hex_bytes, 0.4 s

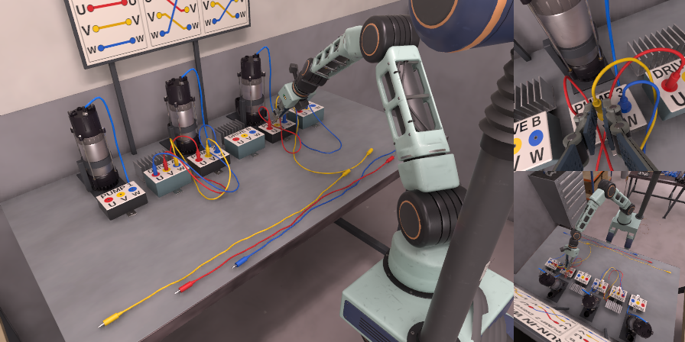R 52 621 1261, -36 74 57, 85 -1 53, 11. Base. Camera 715, -2 56 83, 100 4 0

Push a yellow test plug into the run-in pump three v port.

800800800800800800FFF800800800
